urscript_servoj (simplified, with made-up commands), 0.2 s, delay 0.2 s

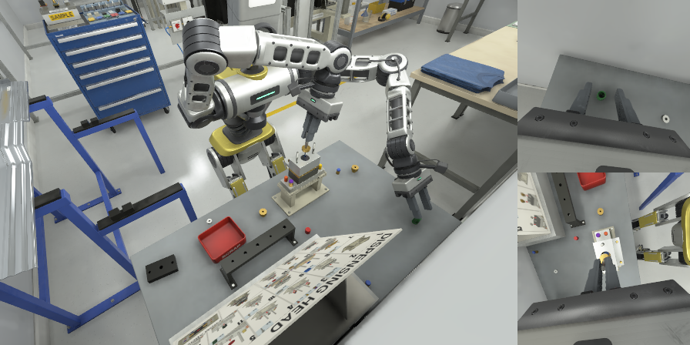R joints 144 4 -114 94 -40 90 161, 337 -17 272, 0 -25 -97, -100 1 0, 8. L joints 100 36 -119 86 -123 44 71, 637 201 64, 67 0 -74, -1 -100 0, 42. Torso joints 338. Base. Camera 722 -428 714, -58 36 -73, 57 82 -5
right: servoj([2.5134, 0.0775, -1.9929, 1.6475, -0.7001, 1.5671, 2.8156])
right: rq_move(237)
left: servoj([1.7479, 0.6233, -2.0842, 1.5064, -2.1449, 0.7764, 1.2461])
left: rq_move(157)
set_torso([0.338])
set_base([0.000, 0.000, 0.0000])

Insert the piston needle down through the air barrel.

right: servoj([2.5052, 0.0758, -1.9992, 1.6641, -0.7083, 1.5470, 2.8250])
right: rq_move(255)
